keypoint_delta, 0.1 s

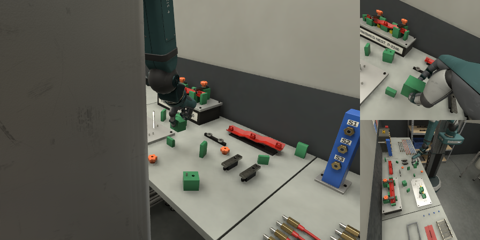R 8 328 704, -17 94 30, 79 -5 61, 18, tips 15 24 124, 15 68 125, 7 45 63. Base. Camera 445, 1 42 91, 100 -3 0

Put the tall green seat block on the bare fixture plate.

R501500499511498509487500491t502519495i503482495m500500500 B504500500
